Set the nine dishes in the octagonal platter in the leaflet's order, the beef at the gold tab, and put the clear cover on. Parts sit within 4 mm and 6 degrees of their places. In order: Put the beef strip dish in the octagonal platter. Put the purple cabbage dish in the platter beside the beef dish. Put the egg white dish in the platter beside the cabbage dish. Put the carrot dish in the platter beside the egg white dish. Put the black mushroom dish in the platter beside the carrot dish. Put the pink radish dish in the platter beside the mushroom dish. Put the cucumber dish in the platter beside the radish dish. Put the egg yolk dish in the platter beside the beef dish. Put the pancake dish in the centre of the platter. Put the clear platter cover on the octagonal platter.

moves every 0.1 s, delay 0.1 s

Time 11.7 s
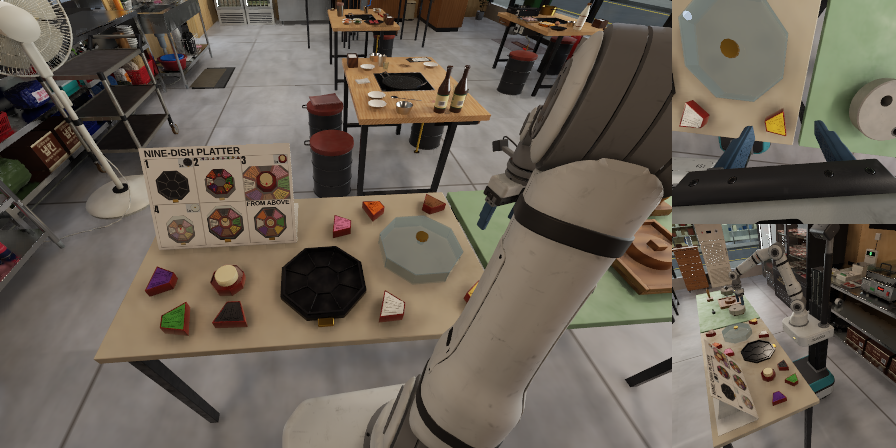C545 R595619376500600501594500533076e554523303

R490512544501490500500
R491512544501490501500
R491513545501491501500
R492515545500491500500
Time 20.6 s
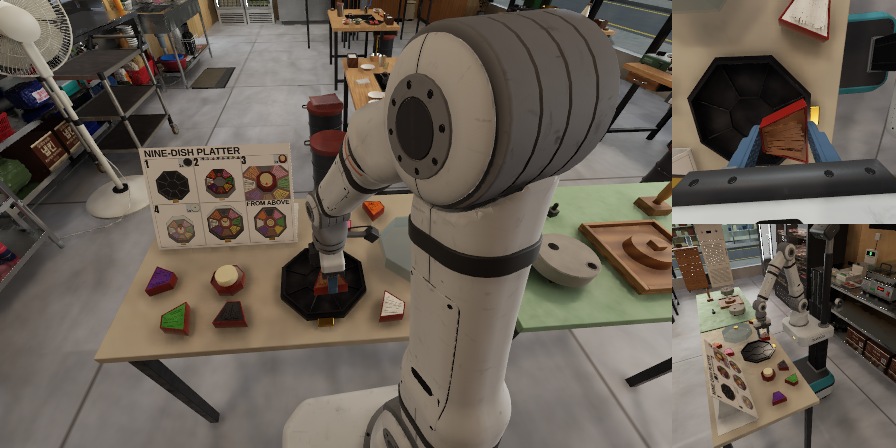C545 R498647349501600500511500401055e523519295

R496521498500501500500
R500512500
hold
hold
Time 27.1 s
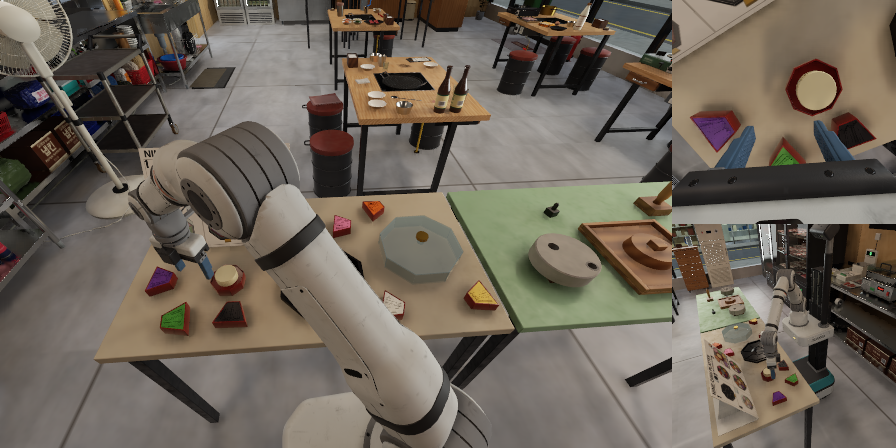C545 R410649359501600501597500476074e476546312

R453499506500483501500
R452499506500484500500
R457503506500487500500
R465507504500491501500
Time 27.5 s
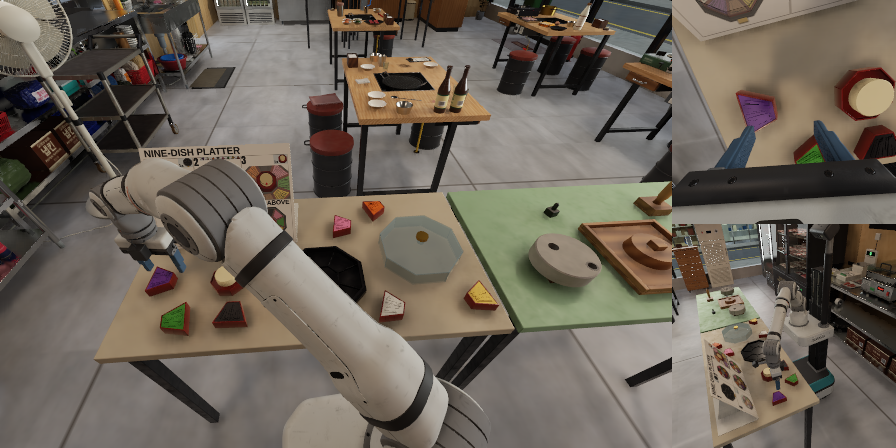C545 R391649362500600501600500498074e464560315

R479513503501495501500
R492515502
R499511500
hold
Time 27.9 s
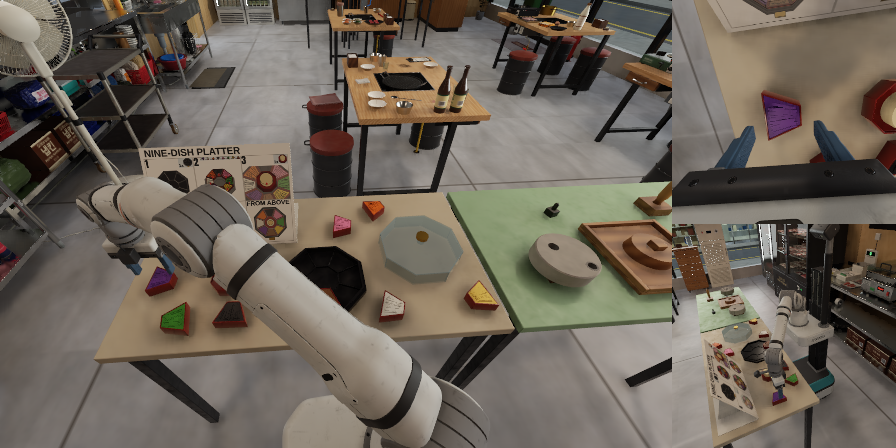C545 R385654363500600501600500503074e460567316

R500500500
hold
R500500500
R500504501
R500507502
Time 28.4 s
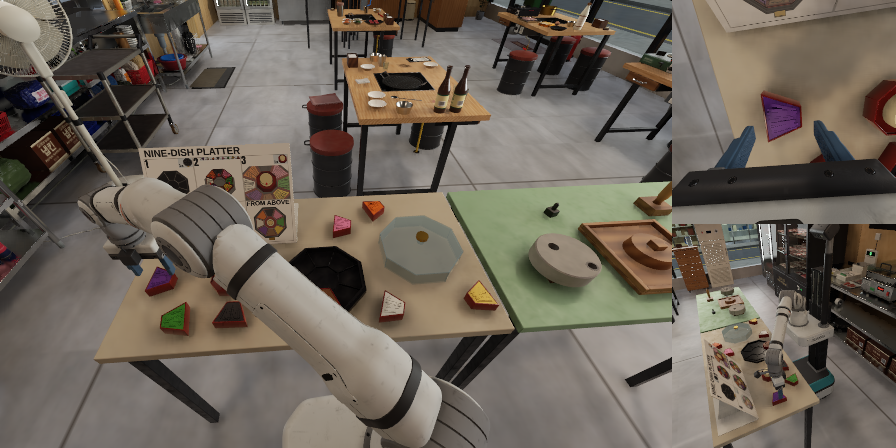C545 R385655363500600502600500503074e460568316

R500512503
R499515504
R499518503
R500518502
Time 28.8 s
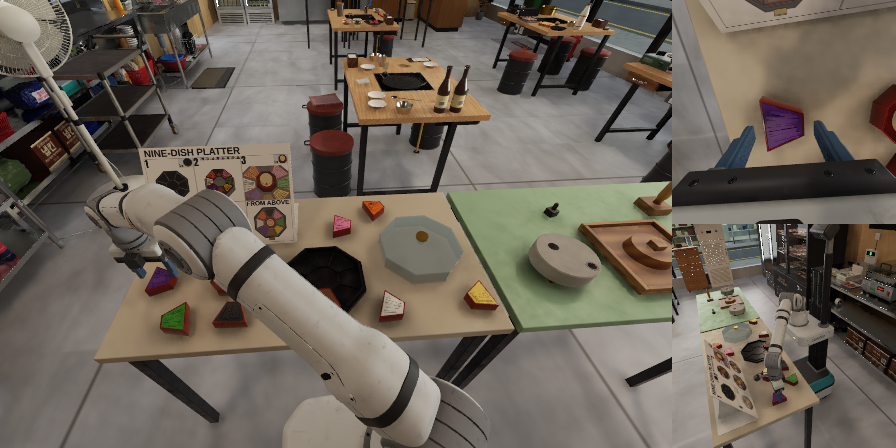C545 R385661364500600501600500503074e459571317

R501514501
R500509501
R500504500
R500502500499500500500
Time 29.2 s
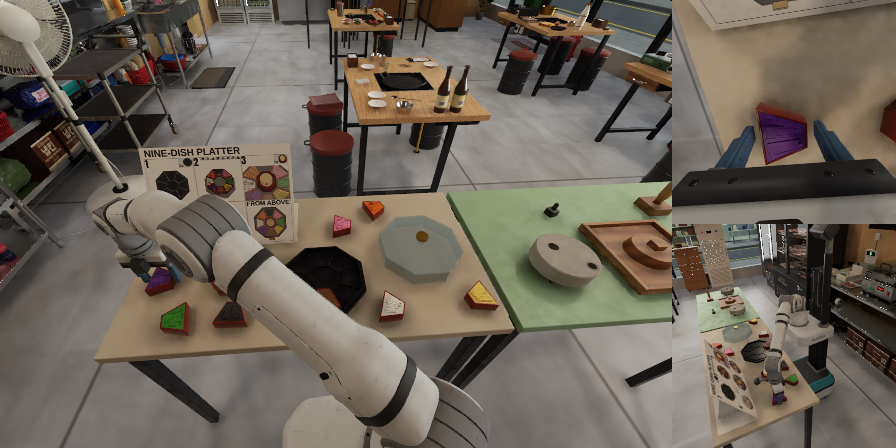C545 R385665364500600501600500503074e458573318

hold
hold
R500499500500500500474
hold
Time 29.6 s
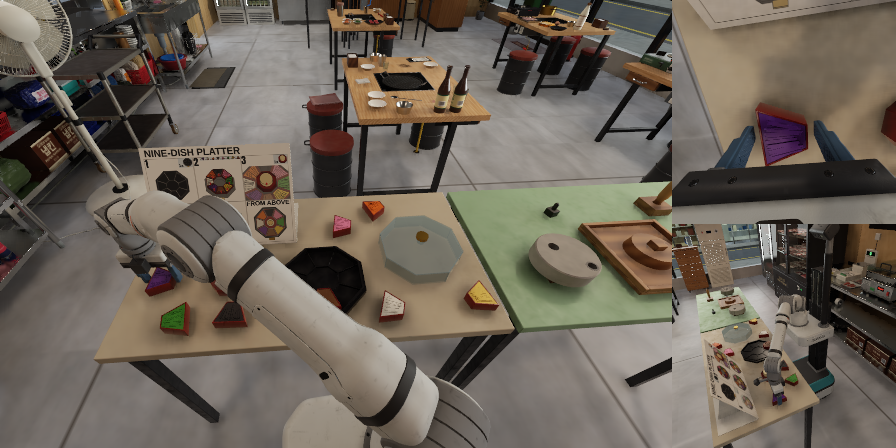C545 R385665364500600501600500503074e458574318

hold
hold
hold
hold
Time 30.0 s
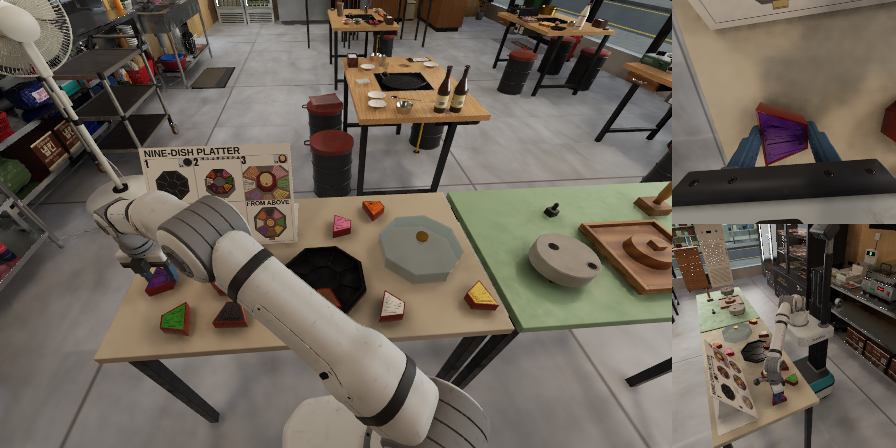C545 R385665364500600501600500503055e458574318

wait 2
R500493500500500500490
R501485500
R501475500
R503469500
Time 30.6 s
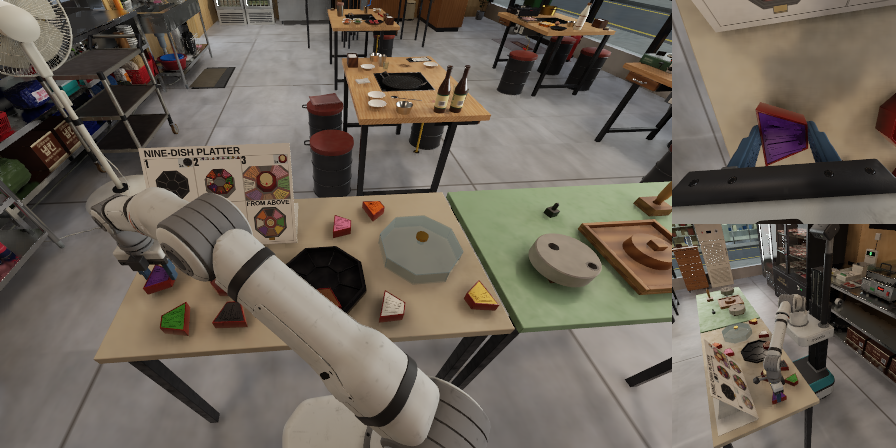C545 R385660364500600501600500503055e459571318

R513467499500497500500
R526470497500495500500
R537481495500492500500
R542492493500491500500
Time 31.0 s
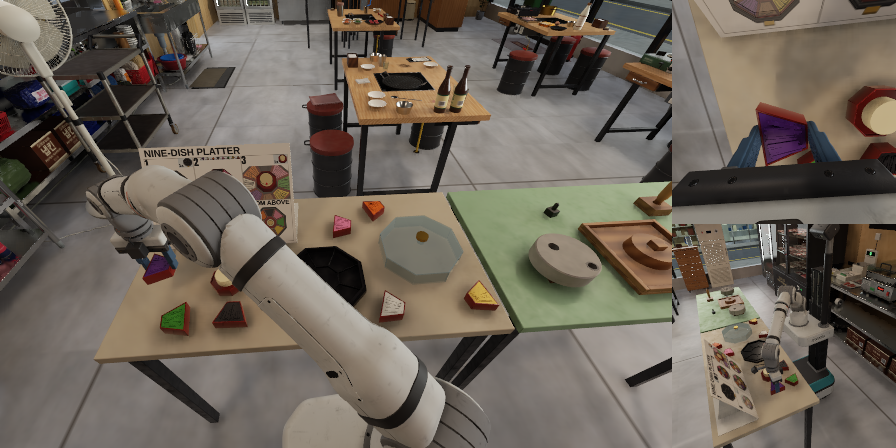C545 R394649364499600501600501510055e467558315

R543499492500489499500
R544499492500489499500
R545499492500488500500
R547499493500487500500
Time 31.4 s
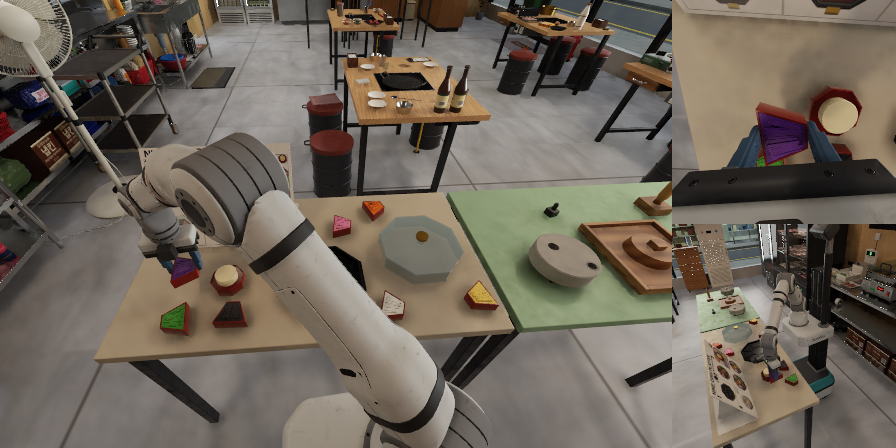C545 R412648360499600501597501526055e478545312

R547499494500486500500
R546500494500486499500
R546500494500486499500
R545499494500486499500
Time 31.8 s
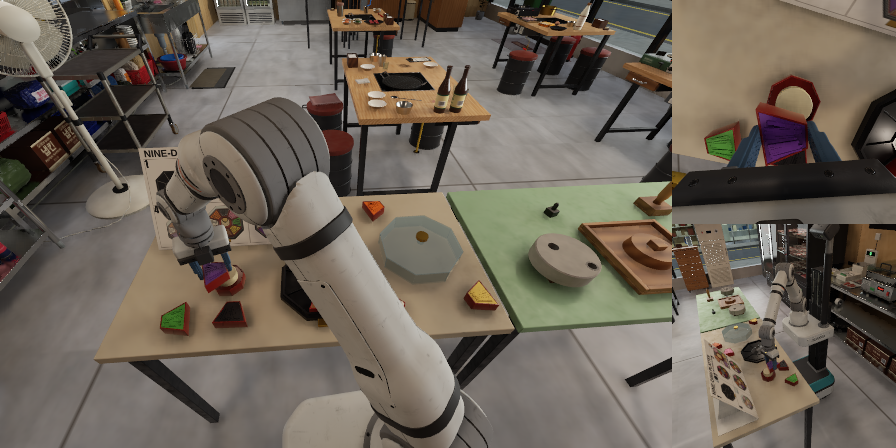C545 R432649358499600501589501545055e489535309

R545499494500486500500
R546500495500486500500
R545499495500487500500
R544499495500488499500
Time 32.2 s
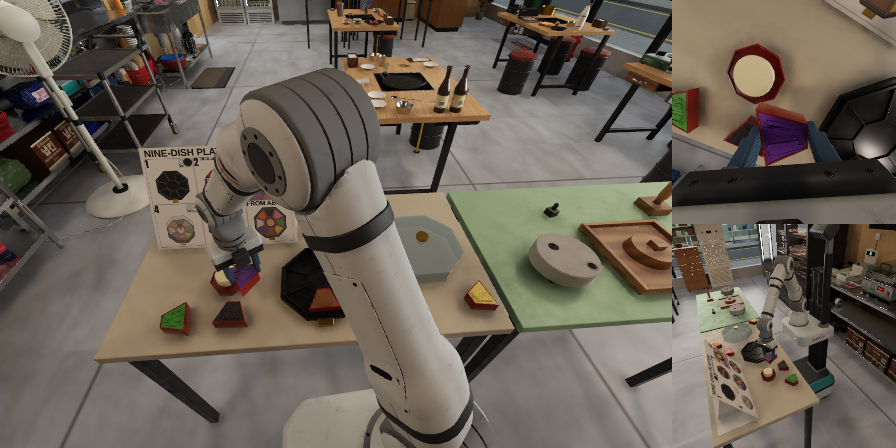C545 R451648355498600501579501562055e500529306

R544499494500489499500
R545499493500489499500
R545499494500490500500
R544501495500492500500
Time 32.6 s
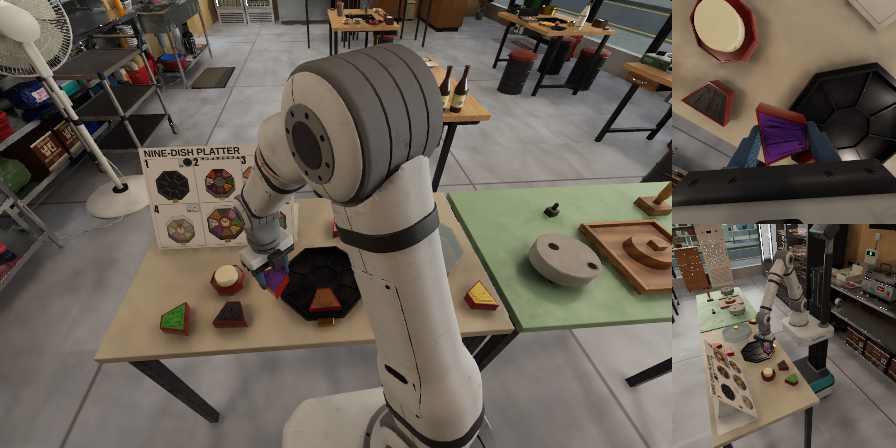C545 R469648353498600501568501573055e510524302

R539505496500495500500
R532509496500497499500
R518513497
R505515499
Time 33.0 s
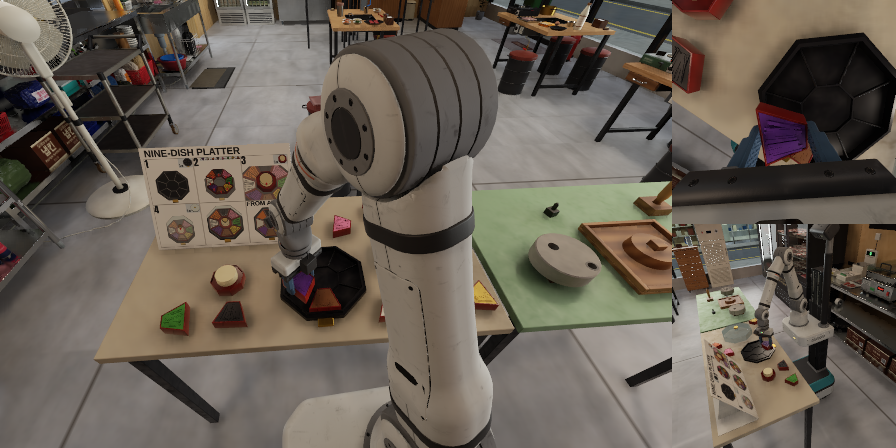C545 R482652351498600501564501577055e514522302

R499511500
hold
R500500499
hold
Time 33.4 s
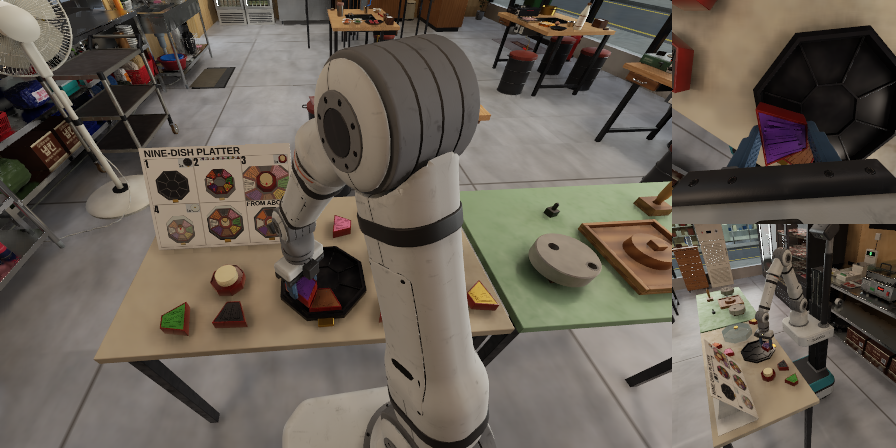C545 R482655351499600501564500577055e513523304

hold
R499501501
R498503501
R498505501
R499506501
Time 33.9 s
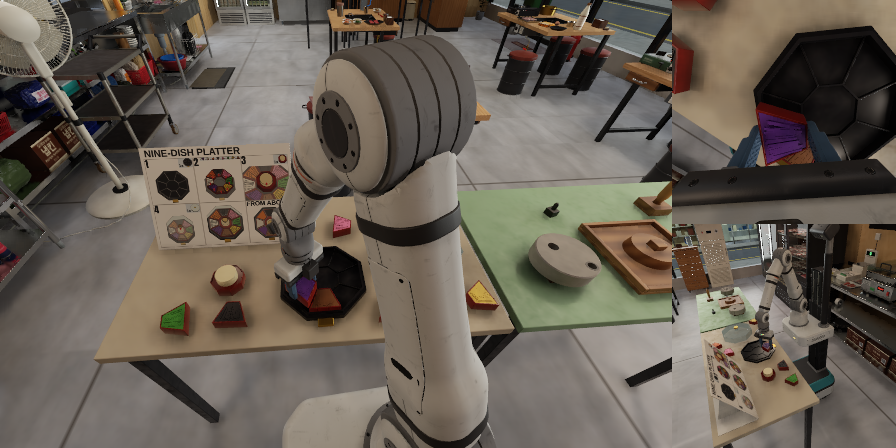C545 R482656351499600500564500577055e512524305

R499507501
R499509501
R500509500
R500508500
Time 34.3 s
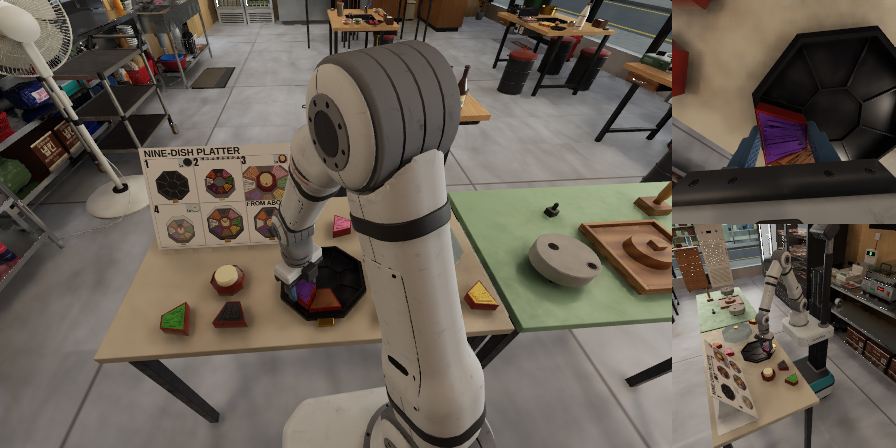C545 R481659352499600500564500577055e511526307

R500506500
R501505500
hold
hold
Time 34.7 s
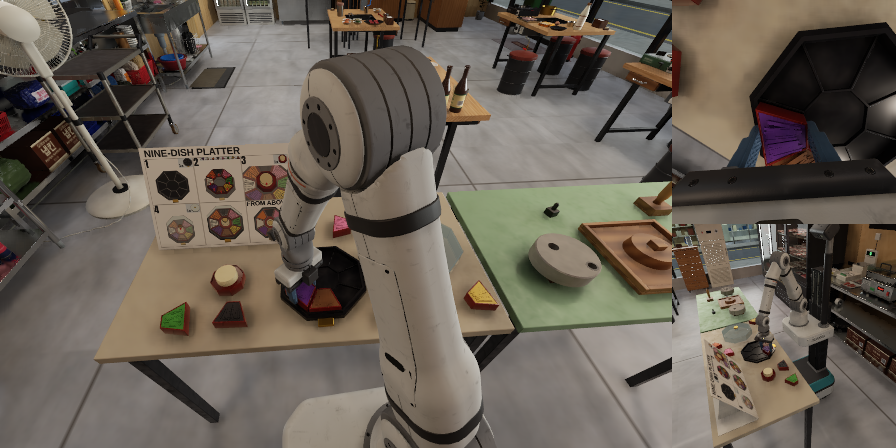C545 R482662352499600501564500577055e510527309

hold
R499500500
R498500500
R498500499
R499500499
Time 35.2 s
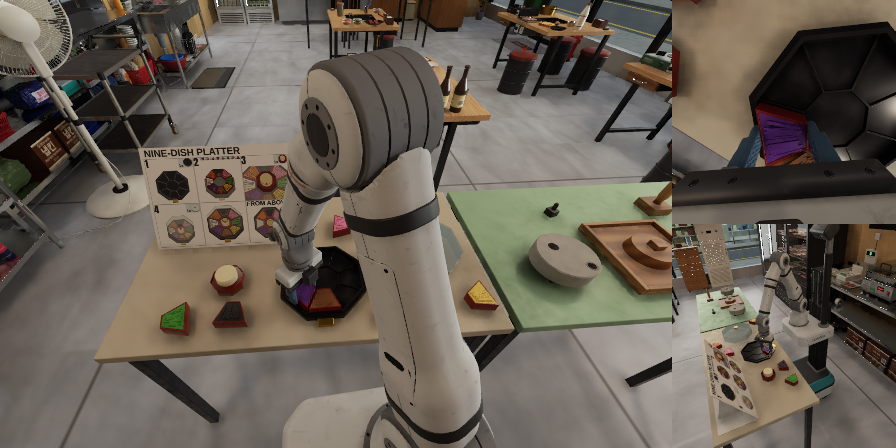C545 R481662352499600501564500577055e509527309

R499501500
R500503500
R500503500
R500503500
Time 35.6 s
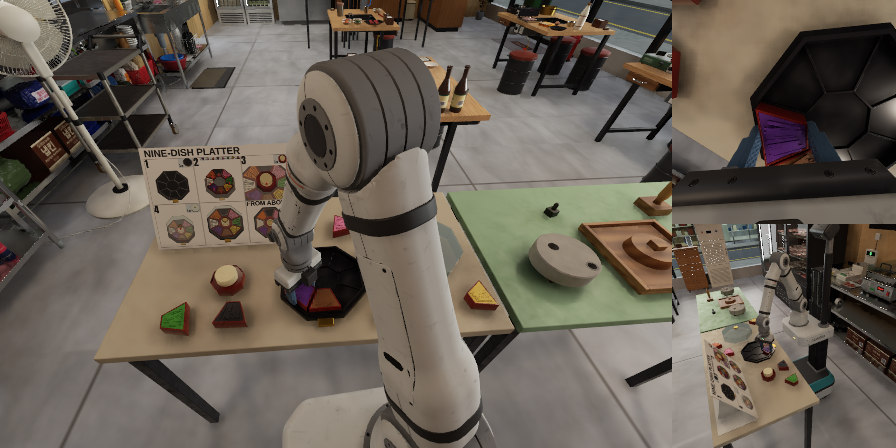C545 R481663352499600501564500577055e509527310

hold
hold
R500501500501500501514
R500501500501500500510
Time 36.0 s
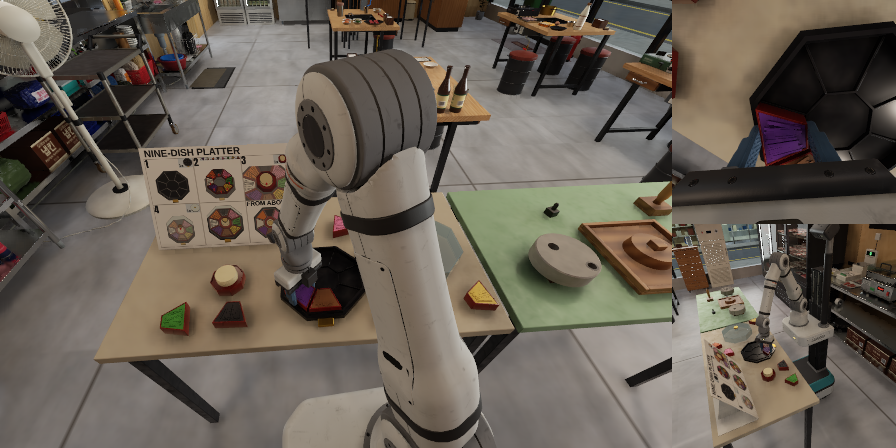C545 R481663352499600501564500577055e509527310

hold
hold
hold
hold
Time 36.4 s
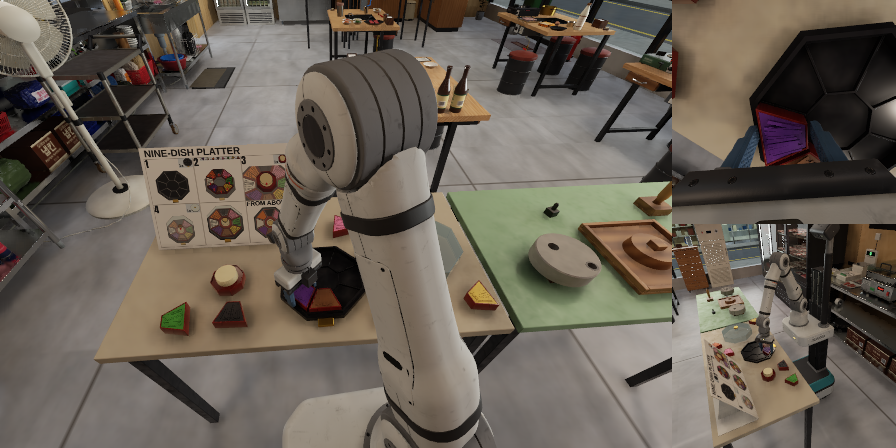C545 R481663352499600501564500577065e509527310

R500494500
R500485500
R502474499500501500500
R506468498500503500500
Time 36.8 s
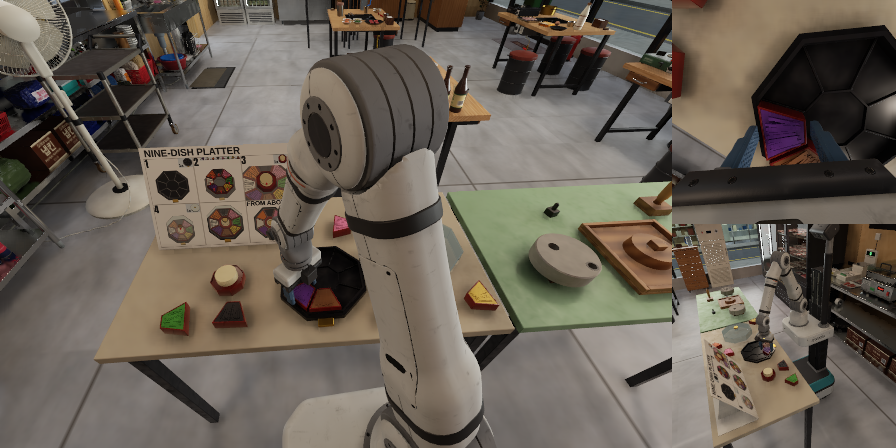C545 R481658351499600501564500577065e511525306

R517471498500509500500
R529479496500514500509
R534489495500517500500
R532496495500518500500
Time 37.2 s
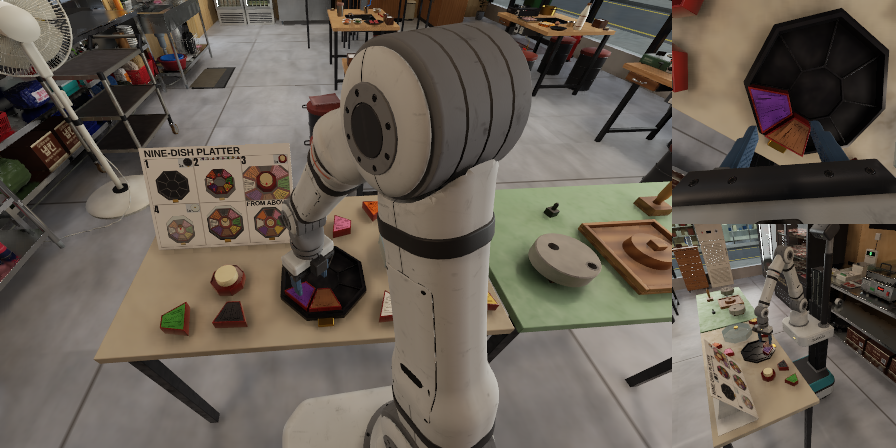C545 R491648350498600502577500564074e520520297

R530500495499518500500
R529500495499517500500
R528499495500517499500
R527499494500517499500
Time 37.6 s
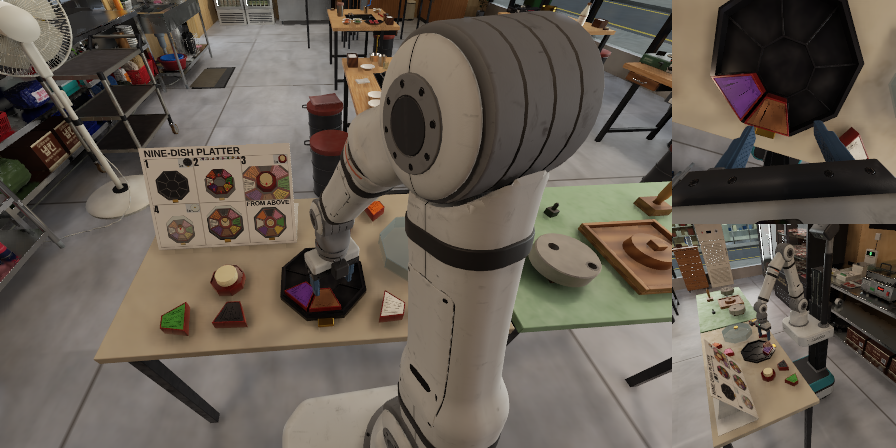C545 R503648348499600501590501543074e525518294

R527500495500517500500
R527500496500518500500
R526500496500518499500
R526500495500517499500
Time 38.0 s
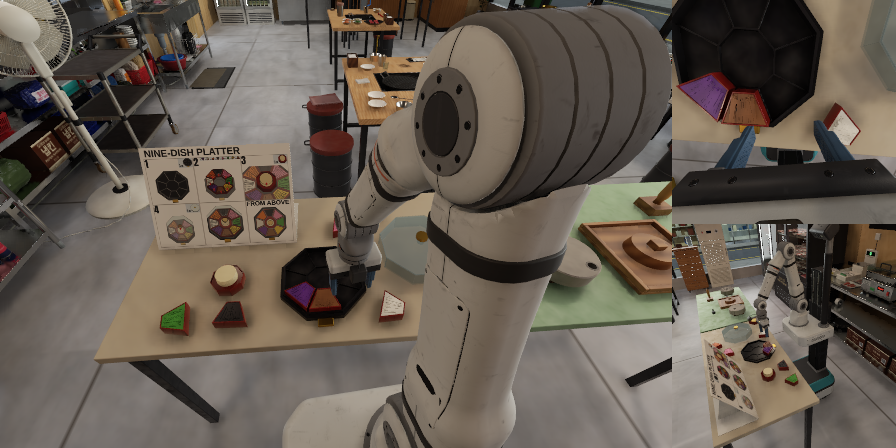C545 R514648346499600501598501518074e529517291

R527500495500517500500
R529500495500517500500
R531500495500518499500
R534500495500517499500
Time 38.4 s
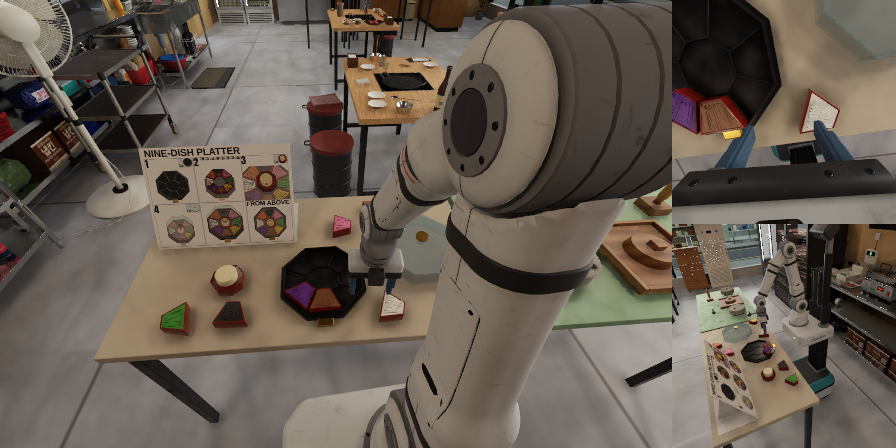C545 R526648344499600502600501493074e533517288

R534503495500515500500
R531507495500513500500
R520512497500509499500
R508515498500504499500
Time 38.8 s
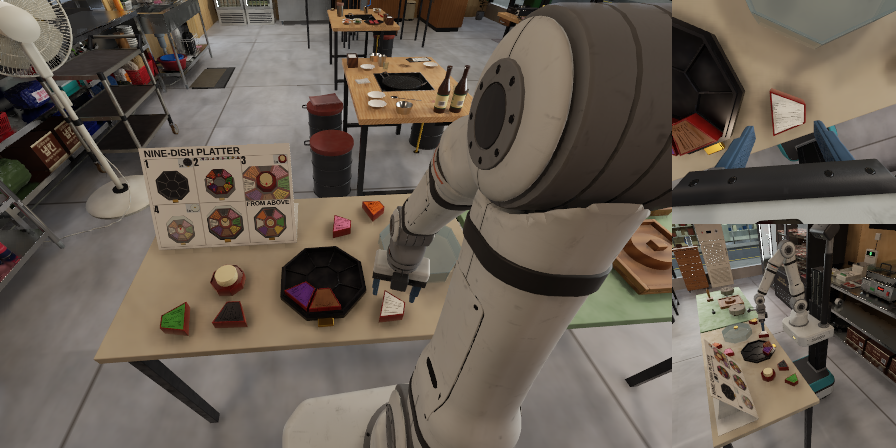C545 R538651343499600502597501474074e536517289

R501511499
hold
R500499500500500500500
hold
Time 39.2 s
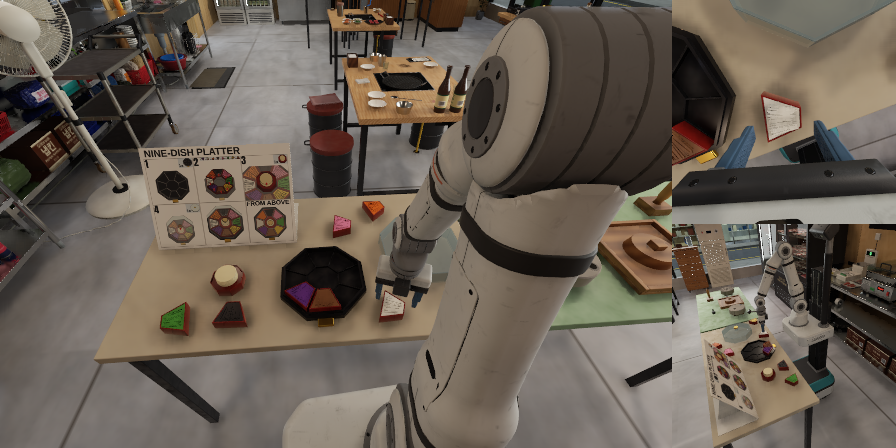C545 R538654342500600502597501474074e536517293

R500501501
R500504500
R500508501500501500500
R499512502
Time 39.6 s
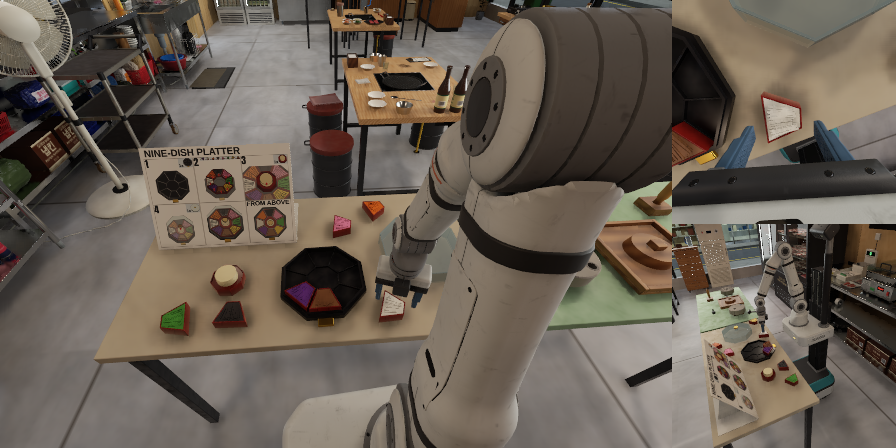C545 R539655343500600502596501473074e537518295

R499516502
R500518501
R500517501
R500514500
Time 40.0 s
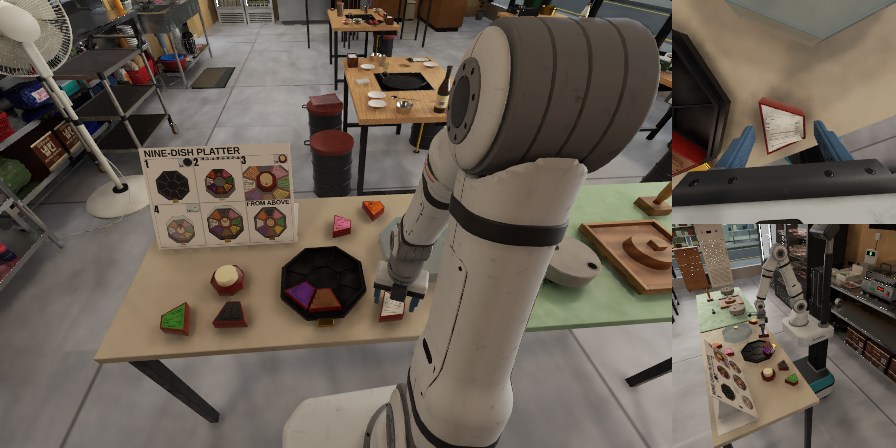C545 R538662343500600501596501473074e537521303

R500510500
R500506499
hold
R500500500
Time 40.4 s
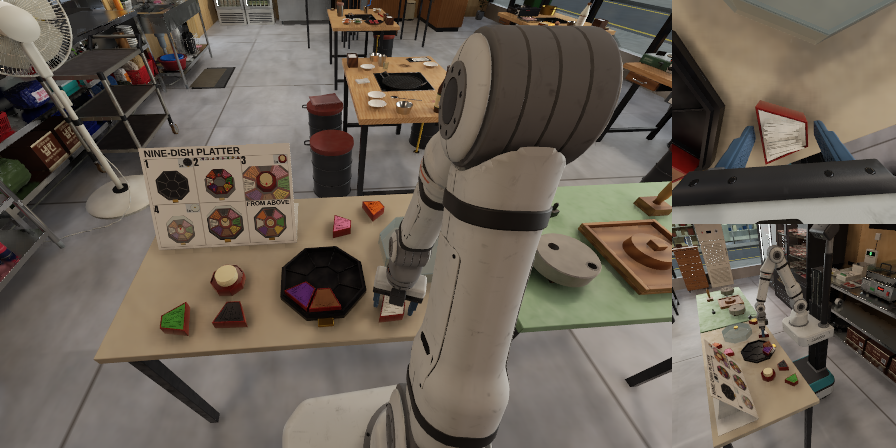C545 R538665343500600502596501473074e537522307

hold
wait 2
R500500500500500499474
hold
hold
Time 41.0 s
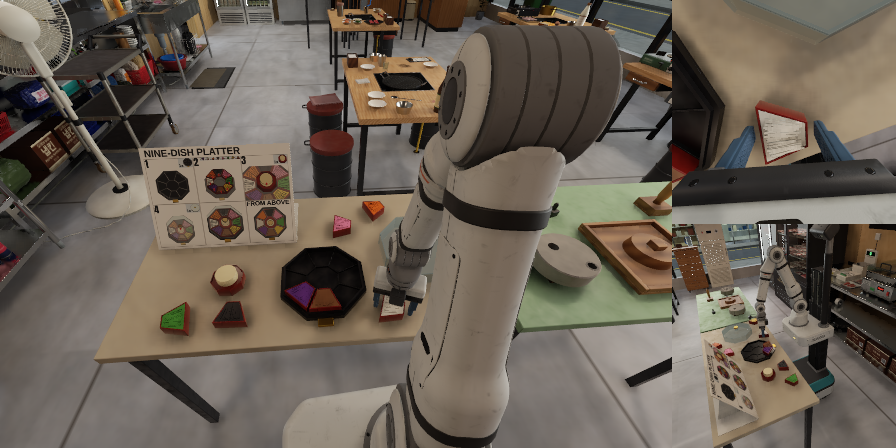C545 R538665343500600502596500473074e537522307

hold
hold
hold
hold
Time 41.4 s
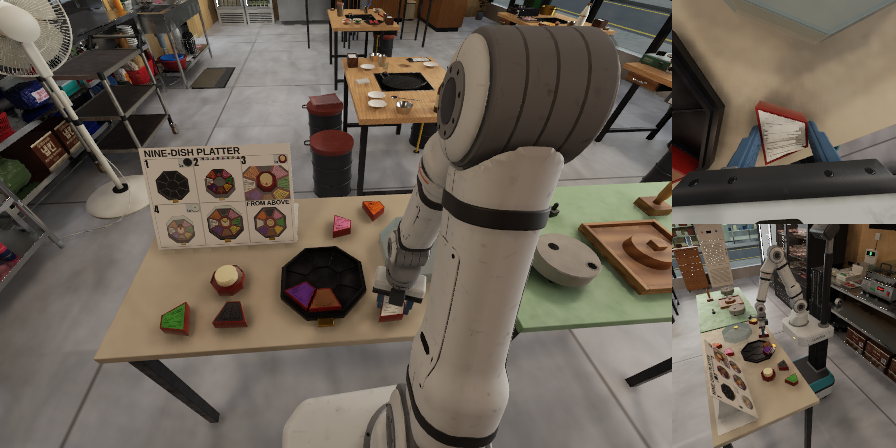C545 R538665343501600502596500473055e537522307

hold
R500493500500500500490
R500485499
R500476499
R498470500
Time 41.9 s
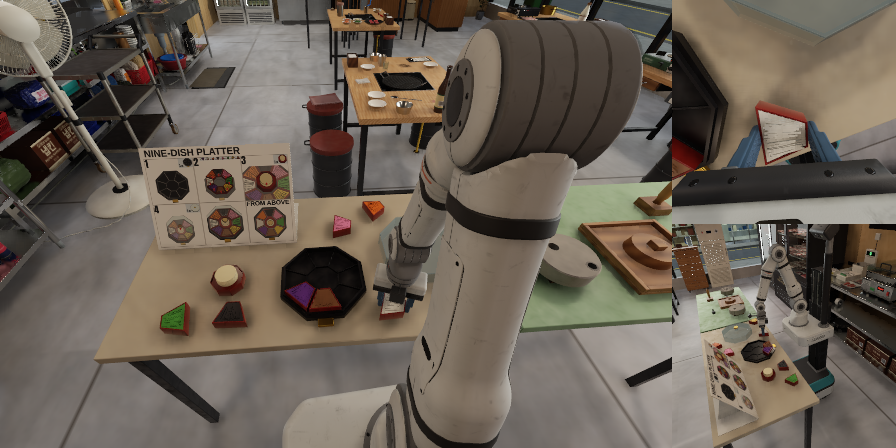C545 R538660343501600502596500473055e537520300

R489469503499498501500
R478473506499496501500
R467483510500494500500
R461492513500493500500
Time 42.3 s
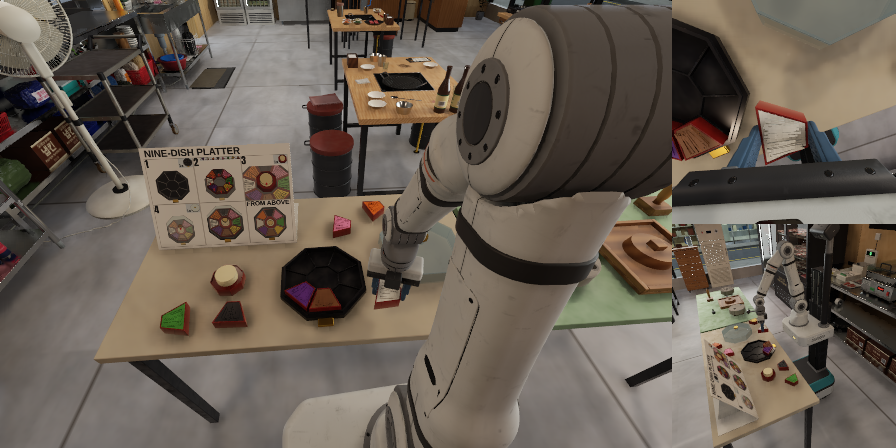C545 R530649345500600501597500478055e534517290

R458498514500493500500
R458501514500493501500
R458501513500492501500
R458500513500492501500
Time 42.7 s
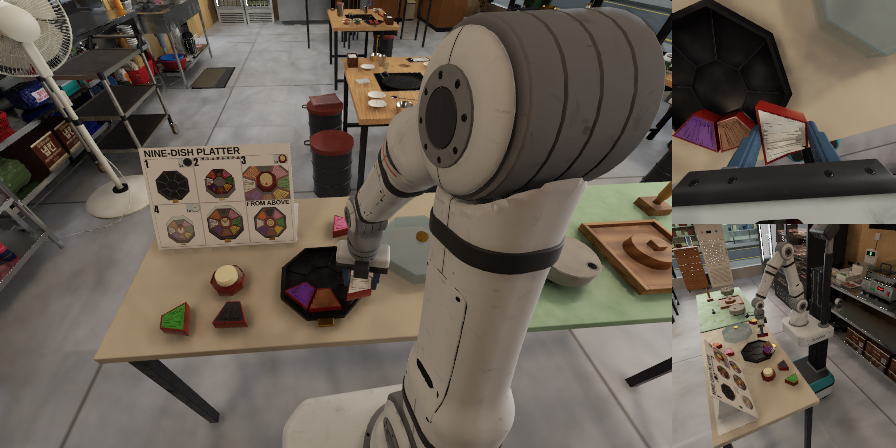C545 R513649351500600501599500488055e528518295

R458500514500492501500
R459500515500492501500
R459501515500492501500
R459500514500493501500
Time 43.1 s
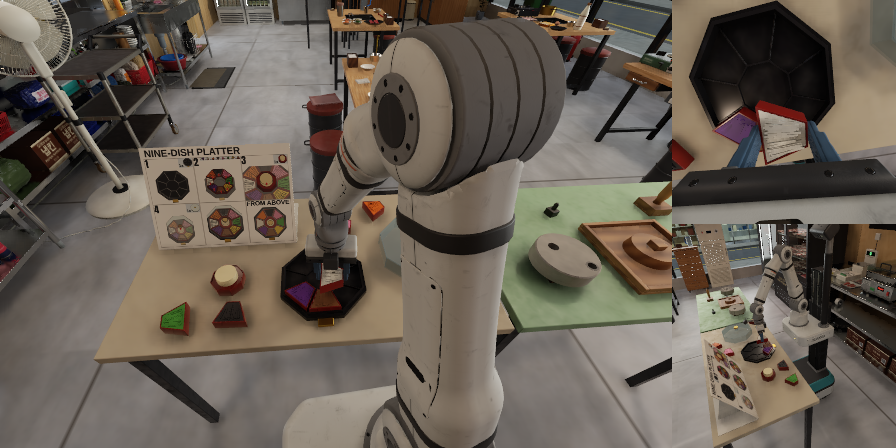C545 R496649357500600501600500500055e521521301

R459499513500494500500
R461500513500494500500
R465505512
R472510510500498501500
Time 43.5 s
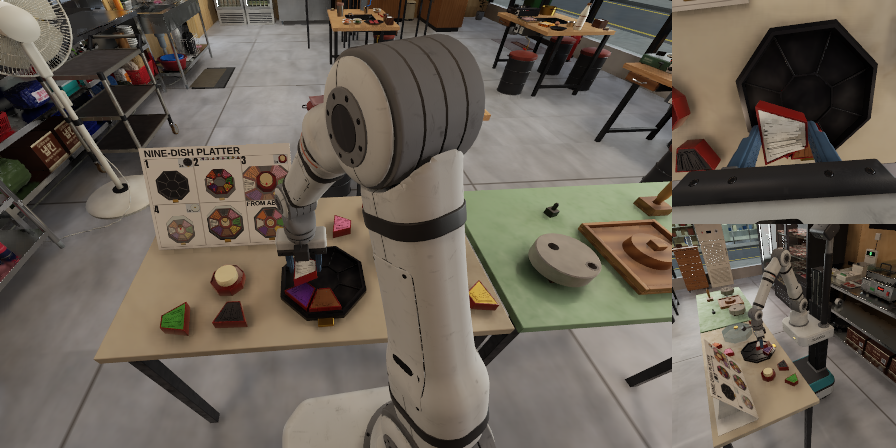C545 R480649362500600501600500508055e513525307

R484513506
R494514502500499501500
R500509500
hold
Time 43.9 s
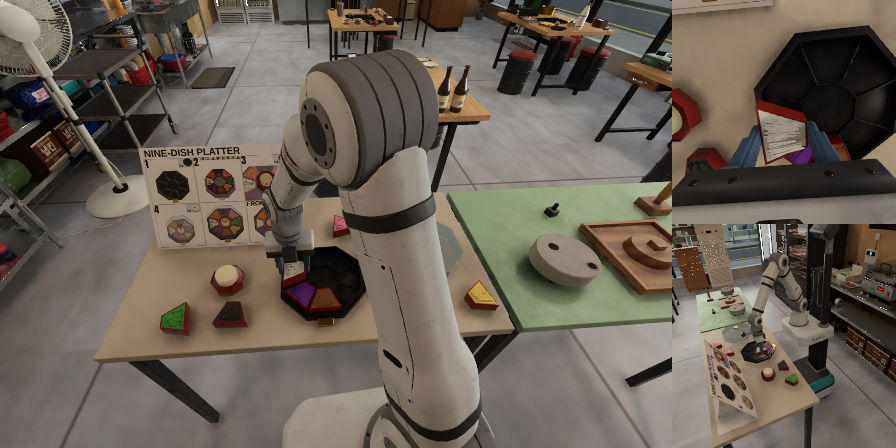C545 R475655364499600500600501509055e509528311

R500500500
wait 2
R500501500
R500503501
R499505501
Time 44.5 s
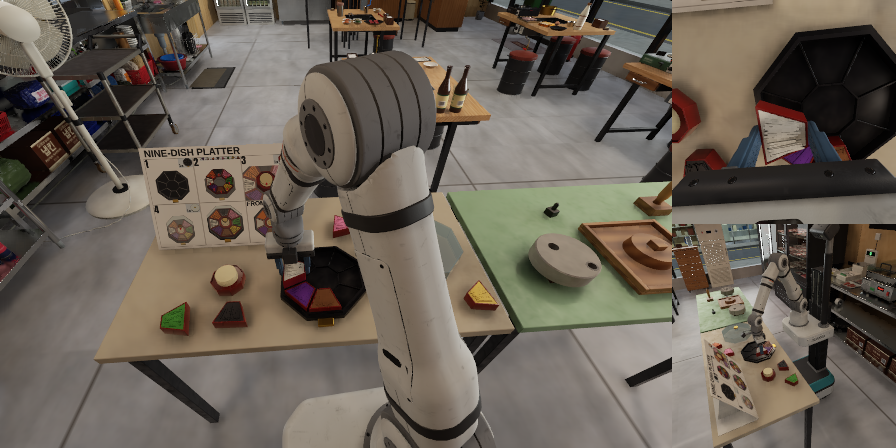C545 R475655364499600501600501509055e509528312

R499507501
R499508501501499500500
R500509501
R500509500
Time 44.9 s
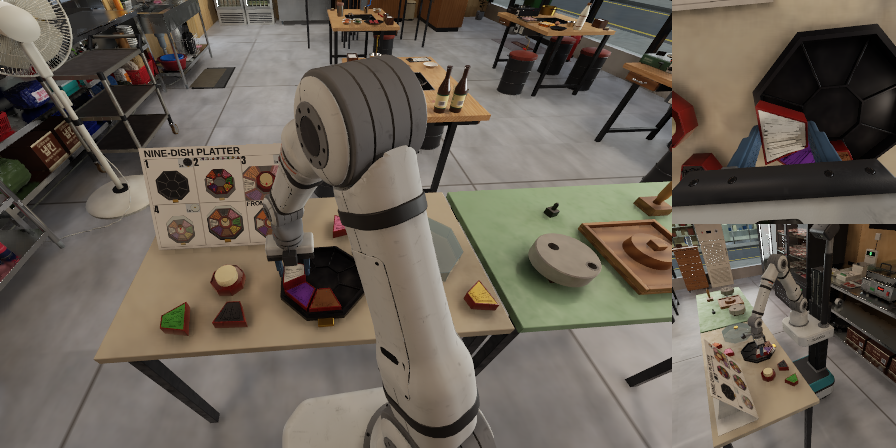C545 R475658364499600501600501510055e507530314

R500508500
R500506500
R500504500
hold
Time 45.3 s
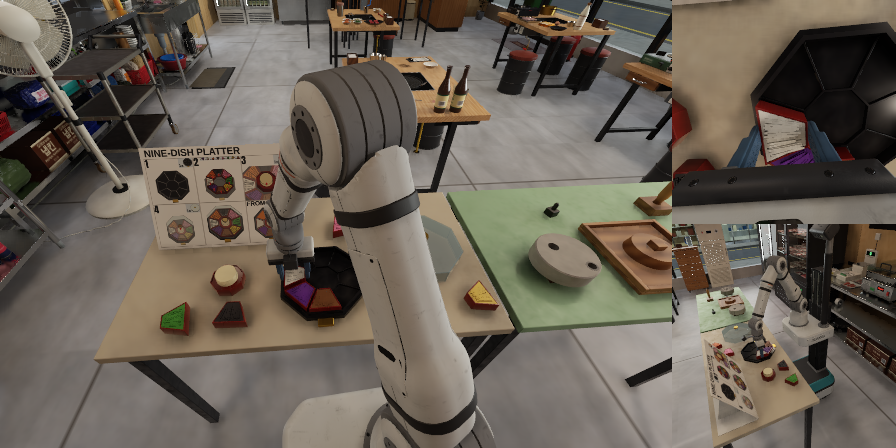C545 R475661364499600501600501510055e506531315

hold
hold
R500501500500501499500
R500502500
R500503500
